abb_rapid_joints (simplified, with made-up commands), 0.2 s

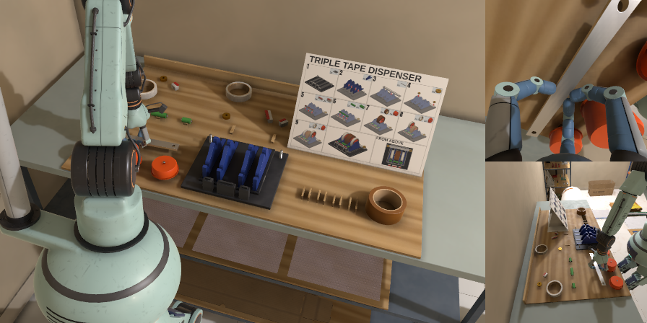R joints -23 30 123 -9 20 -156, 352 161 35, 0 0 -100, -99 -12 0, 19, tips 0 -25 133, 7 10 130, -10 10 129. Torso joints 280. Base. Camera -612 -478 1035, 69 21 -69, 32 -95 3
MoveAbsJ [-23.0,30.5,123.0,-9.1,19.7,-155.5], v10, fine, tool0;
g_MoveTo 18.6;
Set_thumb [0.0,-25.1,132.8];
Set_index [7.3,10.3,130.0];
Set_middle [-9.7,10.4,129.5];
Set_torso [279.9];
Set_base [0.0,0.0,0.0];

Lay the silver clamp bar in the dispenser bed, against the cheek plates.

MoveAbsJ [-22.0,29.5,120.5,-6.3,23.1,-157.9], v150, fine, tool0;
g_MoveTo 3.8;
Set_thumb [0.0,-15.1,127.8];
Set_index [6.3,1.4,126.0];
Set_middle [-9.7,3.3,126.5];
Set_base [0.0,-0.1,0.0];
